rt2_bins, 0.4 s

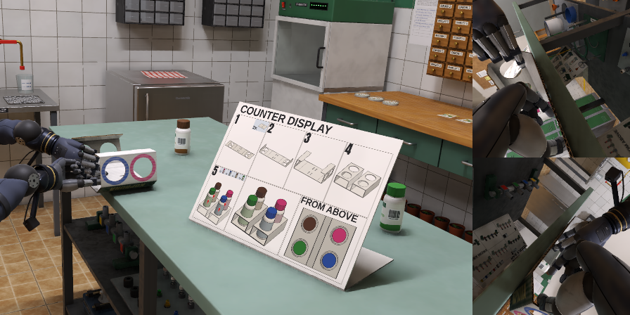R 475 -60 33, 99 2 -10, -4 98 -20, 19, tips 15 23 124, 15 70 125, 6 43 74, -10 40 66, -21 39 59. L 526 83 12, 92 1 -40, -1 100 1, 20, tips 15 -23 124, 15 -72 126, 6 -43 74, -10 -40 66, -22 -39 59. Base. Camera 138 -1373 510, 47 83 -29, 88 -47 6

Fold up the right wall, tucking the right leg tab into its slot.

0 130 113 128 128 128 128 203 128 128 128 128 128 128 128 128 128 128 128 128 128 128 128 128 128 128 128 128 128 203 128 128 128 128 128 128 128 128 128 128 128 128 128 128 128 128 128 128
